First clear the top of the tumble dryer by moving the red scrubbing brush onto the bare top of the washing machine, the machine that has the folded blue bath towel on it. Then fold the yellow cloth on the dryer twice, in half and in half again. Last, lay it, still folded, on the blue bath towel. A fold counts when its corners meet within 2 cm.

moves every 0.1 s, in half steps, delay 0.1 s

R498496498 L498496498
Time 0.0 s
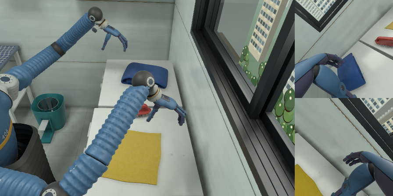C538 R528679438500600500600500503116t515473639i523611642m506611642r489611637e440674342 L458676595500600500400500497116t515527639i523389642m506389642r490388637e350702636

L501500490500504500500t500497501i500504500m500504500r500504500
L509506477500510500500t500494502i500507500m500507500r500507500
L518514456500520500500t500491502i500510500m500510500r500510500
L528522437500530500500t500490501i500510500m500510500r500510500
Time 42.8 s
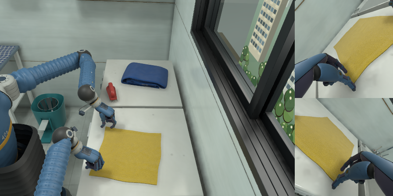C538 R448741417500600500599500486023t516514644i515567642m507536580r491532571e415701297 L456742486500600500401500514023t516486644i515433642m506464580r491469571e402702608

R496524498 L496522499
R496522499 L496520499
R496512499 L496512499
R496508499
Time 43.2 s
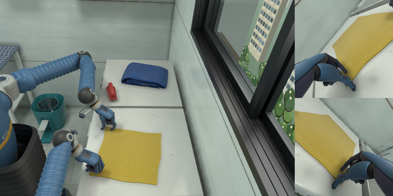C538 R447745417501600500599499486023t516514644i515567642m507536580r491532571e414703297 L456745486501600500401501514023t516486644i514432642m506464580r491469571e401704609

Rt498502500 Lt499498500i501500500
hold
Rt498503500
R496506499 Lt498498500
R498502500i500500501 L496502498t498497500i500500501
Rt497504500 L496500498
Ri500501502 Lt498497500i500500502e502496498
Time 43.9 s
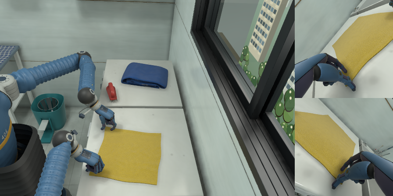C538 R447745417501600500599499486022t516514644i515567642m507536580r491532571e414703297 L456745485501600500401500514022t515486644i515432642m506464580r491469571e402704609

R496502499
Rt497504500 Li501500501
Rt497504500 Lt499498500
Rt498503500i500497500 Lt500498500i501503500
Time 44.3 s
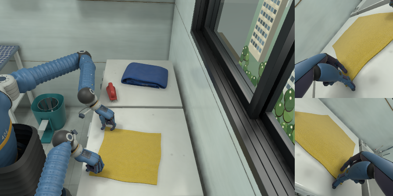C538 R447745417501600500599499486021t515515644i515567643m506536580r491532571e414703297 L456745485501600500401501514021t515485644i515433642m506464580r491469571e401703609

Rt499506500i500494500 L498502500t500495500i500506500
R500504500t499505500i500494500 L500502500
Rt499505500i500494500 Lt499495500i499505500
R500504498t499505500i500494500 L500502500t499495500i499505500
Ri500495500 L500502500t499495500i500505500
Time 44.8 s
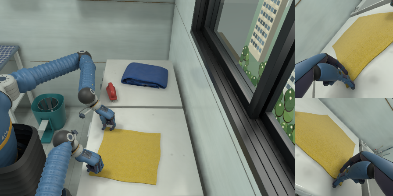C538 R448745417501600500599499486015t516517644i515560642m507536580r491532571e414703297 L456745485500600500401500514014t516481644i515439642m506464580r491469571e402703609

R500502500t499505500i500495500 L500502500t499495500i500505500
R500502500i500495500 L500502500t499495500i500505500
Rt499505500i500495500m500498501 L500502498t499495500i500505500
R500502500i500495500 L500502498t499495500i500505500
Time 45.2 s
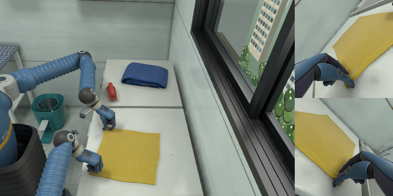C538 R448745417500600500599500486011t516519644i515553642m507536580r491532571e414703297 L457745485500600500401500514008t516478645i515445642m506464580r491469571e402703608

R502502500t498505500i500496500 L500502500t499495500i500505500
Rt498505500i500496500 L500502500i500505500
R500502498i500496501 L500502500t499495500i500505500
R500502498t499505500i500496501 L500504500i500505500
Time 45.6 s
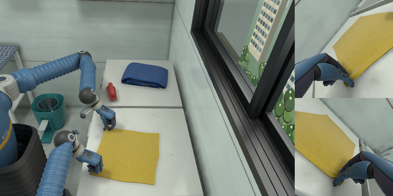C538 R449745417500600500599500486007t516520644i515548642m506536580r491532571e414703297 L457745485500600500401500514004t516476645i515450642m506464580r491469571e402703608

Ri500496500 L500504500500498500500i500499500
R500504500t499505500i500495500 L502504500i500499500
R502504500
Ri500501500
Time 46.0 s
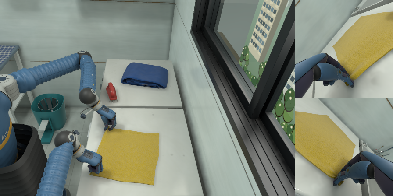C538 R450745417500600500599500486003t516521645i515542642m506536580r491532571e414703297 L458745485500600500401500513004t516477645i515451642m506464580r491469571e402703608

Rt499505500 Lt499499500i499500500
Lt500485500i502512495m501501499r500500498
Lt501470498i504524487m501500496r500500496
R498502500 Lt502458494i506532480
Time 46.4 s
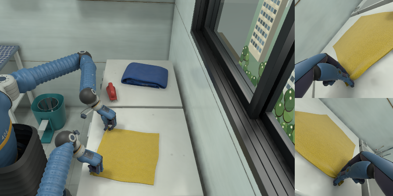C538 R450745417500600500599500486003t516522645i516543641m506536580r491532571e414703297 L458745485500600500401500513000t516474645i516454641m506464579r491468569e402703608

Rt499508500i501495498m500498500r500500499 Lt501460493m500500496r500500496
Rt499523499i503482490m500499497r500500496 Lm500500496r500499496
R498500500t501538496i506471482m500500496 L500500500m500500496
R498486500t501541494i506469479m500500496r500500496 L500484500t502460493i506530481m500500496r500499497
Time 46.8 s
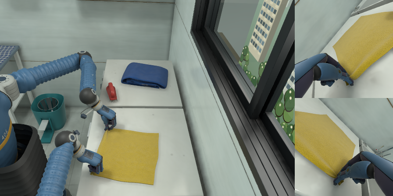C538 R450745417500600500599500486000t516524645i517542641m506536578r491532567e414703297 L458745485500600500401500513000t516473645i516455640m506463577r491468564e402703608

R500466500m500500496r500501496 L500464500r500499497
R508444499t502541494 L506444497m501500496r500499497
R517432496m501500496r500501497e504462502 L517432496r500499497e511468489
R529426494r500501497 L529428494r500499497e516464488
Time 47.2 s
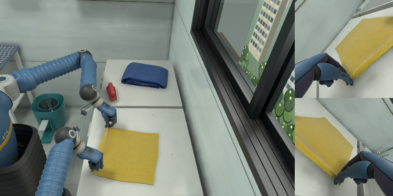C538 R453734416500600500599500486000t516526645i516542641m506537576r491533563e415698297 L461733485500600500401500513000t516472644i516455640m506463576r491466559e404699607

R539424493m500500496r500501497 L539424495m500500496r500498498
R543422494m500500496r500501497 L543422494
R541424493r500501497 L543424494
R537432495m500500496r500501498 L537432493
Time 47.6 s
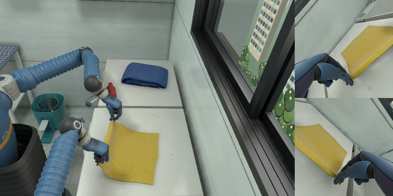C538 R460720415500600500599500486000t516525645i516542641m506537575r491534559e415690298 L469720484500600500401500513000t516472644i516455640m506462575r491464558e408692603

R529444496r500502499 L529444496m500500496
R515466496 L516466498e510484487
Rm501500496
Lm501500496
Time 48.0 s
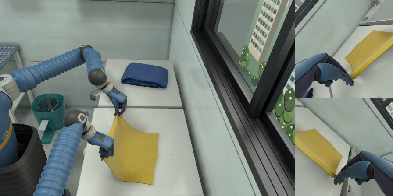C538 R465713414500600500599500486000t516525645i516542641m506538573r491536558e416687299 L473713483500600500401500513000t516472644i516455640m506462573r491464558e410688600

hold
Rm500500496
Lm500500496
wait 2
Rm500500497
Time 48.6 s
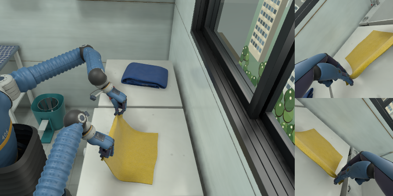C538 R465713414500600500599500486000t516525645i516542641m506538571r491536558e416687299 L473713483500600500401500513000t516472644i516455640m506462571r491464558e410688600

hold
R508498497 L508498497m500500497
R534504490 L536504490
R559514483 L563512482
R571524481 L579522480
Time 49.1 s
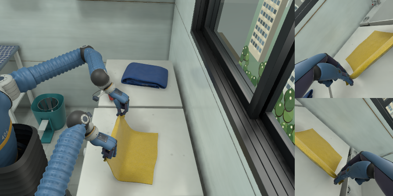C538 R471714413500600500599500486000t516525645i516542641m506539570r491536558e416689299 L480714481500600500401500513000t516472644i516455640m506461571r491464558e413689597

R575532481500498500500 L583528481e533514460
R573538485 L581534484e529516465
R568540489 L574538487
R566544490 L572546489
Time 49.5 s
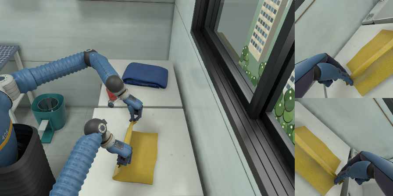C538 R489724409499600500599501487000t516525645i516542641m506539570r491536558e417693300 L499723478499600500401499513000t516472644i516455640m506461571r491464558e419692590

R562544492 L568544491
R553538493 L560538492
R537526497 L543528495
R518508498 L519512496e510506485
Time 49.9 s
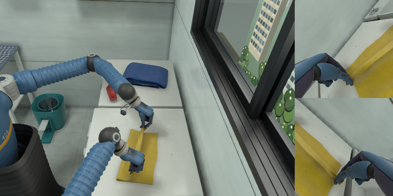C538 R499731408499600500599501487000t516525645i516542641m506539570r491536558e419697302 L510731476499600500401499513000t516472644i516455640m506461571r491464558e423697584

L504500501
hold
hold
hold
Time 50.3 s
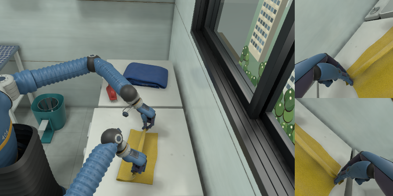C538 R499731408500600500599500487000t516525645i516542641m506539570r491536558e419697302 L511731476500600500401500513000t516472644i516455640m506461571r491464558e423697584

hold
R512510500 L510508499
R526522499 L524520499
R534530498 L531530498
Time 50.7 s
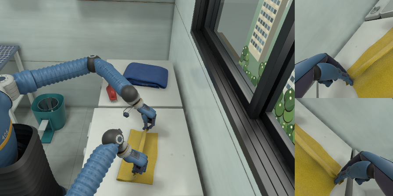C538 R502733408500600500599500487000t516525645i516542641m506539570r491536558e420699303 L513733476500600500401500513000t516472644i516455640m506461571r491464558e424698583

R531528498 L529528498
R525524497 L520524499
R518518498 L516518500
R510510499 L508510501
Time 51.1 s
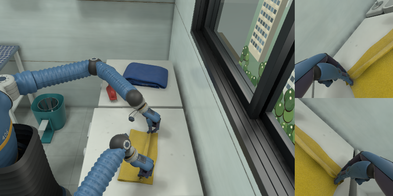C538 R508739407499600500599501487000t516525645i516542641m506539570r491536558e421701304 L519739475500600500401500513000t516472644i516455640m506461571r491464558e426701581

hold
hold
hold
hold
R502496500t502540494i507470480 L502498500t502461494i506530482
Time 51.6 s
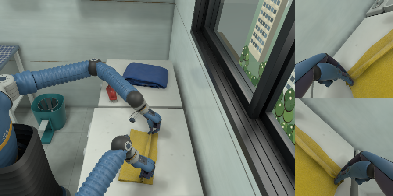C538 R509740407500600500599500487000t516525645i516542641m506539570r491536558e421702304 L519740475500600500401500513000t516472644i516455640m506461571r491464558e426702581

R504496501t501526498i504483489m500498500r500498502 L504498501t501474498i503517490m500502500r500501503
R504496501t499502500i500510499m500497504r500496508 L506496499t499500501i500492500m500500502r500502506
R504496501t499485499i498524501m500495507r500498507 L506496501t499517499i499474501m500502505r500505509
R506496499t499481499i498529501m500497507r500497508 L504496499t498523498i498473501r500503509
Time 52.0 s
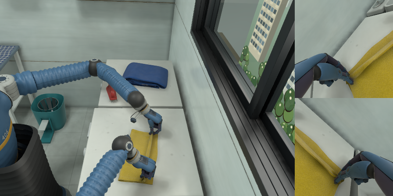C538 R510740407500600500599500487006t516523645i515553640m506536573r491533565e421702305 L521740475500600500401500513007t516475645i516443641m506463573r491468564e426702580

R506496499t499484499i500524502r500499506 L504496499i498480501m500501504r500501506
R506496499t498495499i501510500m501499504r500499504 L504496499t499506499i500494500m500500503
R504492501i501501500m500500503 L506492501t499501500i500500501
R506468501m500500503 L506468501i500502500m500501502e507484489
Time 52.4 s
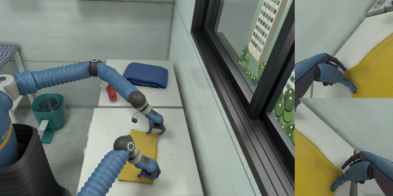C538 R511740407500600500599500487031t516508644i515575642m506534578r491531570e422702305 L522740475500600500401500513032t515491644i515425642m506464577r491469570e427702579

R506442501t499500500 L506442501i500501500e507472489
R506428499 L506428499e508468487
R506436501 L506438499m501501502
R504460501 L504458501
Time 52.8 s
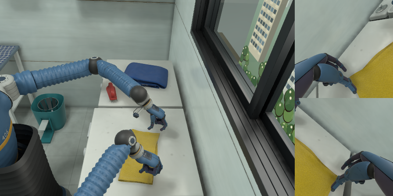C538 R513728407500600500599500487031t516508644i515574642m506534579r491531570e423696307 L524728475500600500401500513032t515492644i515426642m506465578r491469570e428695577

Lm500501502
hold
hold
hold
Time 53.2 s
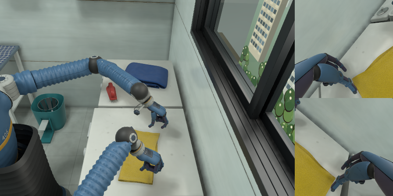C538 R514726407500600500599500487031t516508644i515574642m506534579r491531570e423696307 L524726475500600500401500513032t516492644i515426642m506465579r491469570e428694577

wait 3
L498496502
hold
hold
R478488497 L496496501498508500500
R453478492500498500500 L492496503498516500500
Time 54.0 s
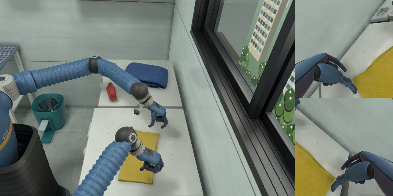C538 R512726406500600500599500487031t516508644i515574642m506534579r491531570e422695306 L524726475500600500401500515032t516492644i515426642m506465579r491469570e428694577

R425464486500496498500 L488496502498526498500
R406456482500494500500 L486496502496534498500
R396454480500494500500e457480456 L486496502496538498500
R393454482500494502500 L485496504494540497500
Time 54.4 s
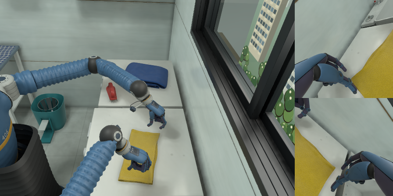C538 R495719403501600500600499491031t516508644i515574642m506534579r491531570e414692297 L522726475501600498407502537032t516492644i515426642m506465579r491469570e425697582

R391452482500492502500 L485496504494540497500
R394454480500492502500 L485500504496538498500
R394454480500494502500 L488498502496538498500e495516507
R394452480500494502500 L488496502496538498500
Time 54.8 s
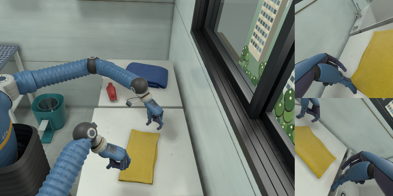C538 R470709398501600500600499496031t516508644i515574642m506534579r491531570e404689287 L519726475503600495424505564032t516492644i515426642m506465579r491469570e423701585

R392454480500494502500 L485496504494538497500
R393452482500494502500e452478466 L485496504494538499500
R395454482500494502500 L487498504496538499500
R403456483499494504500 L488498502496540498500
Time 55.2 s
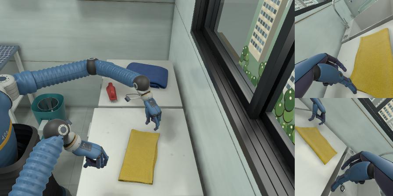C538 R451701394501600500600499500031t516508644i515574642m506534579r491531570e393684280 L517726475502600492441508581032t516492644i515426642m506465579r491469570e422705586

R425466486499494504500 L488498502496540498500
R451476492500496502500 L488498502496538498500
R476486497 L490500503496538498500
L491500505496538499500e511516481
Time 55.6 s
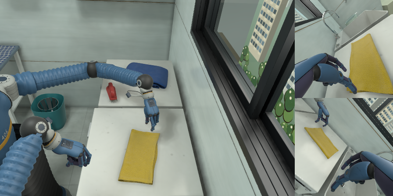C538 R440696391501600500600499503031t516508644i515574642m506534579r491531570e388682276 L514726475502599489467511594032t516492644i515426642m506465579r491469570e423710584

L492498503496538499500
L490500503496538498500
L490502503496538498500
L492500503496538498500
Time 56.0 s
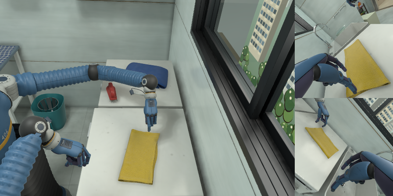C538 R440696391500600500600500503031t516508644i515574642m506534579r491531570e388682276 L513727476500599485497515599032t516492644i515426642m506465579r491469570e425713581

L488508502498534498500
L484518502498530500500
L485534504498518500500e501520494
L489544505
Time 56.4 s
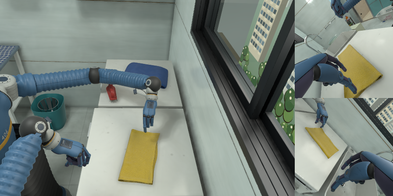C538 R440696391500600500600500503031t516508644i515574642m506534579r491531570e388682276 L510731476498599484515516598032t516492644i515426642m506465579r491469570e426716578

L493532505
L496510501
hold
hold
